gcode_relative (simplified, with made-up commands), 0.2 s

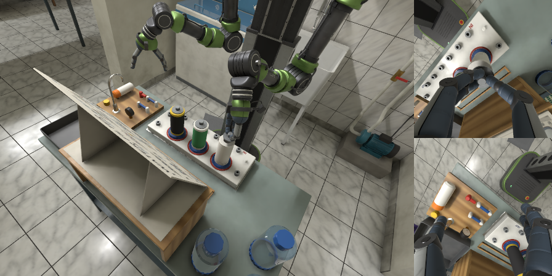R 319 -420 202, 0 0 -100, -61 79 0, 126, tips 0 -75 145, 12 74 146, -12 74 146. L 482 93 225, 0 0 -100, 82 57 0, 6, tips 0 14 145, 12 -6 146, -12 -14 146. Base. Camera 971 207 750, -60 -25 -76, -51 85 12

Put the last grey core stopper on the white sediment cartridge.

T2 G91 G1 X0.1 Y0.0 Z-4.1 A0.0 B0.0 C0.0 S0.0
T2 M100 (middle) 0.0 1.0 -0.2
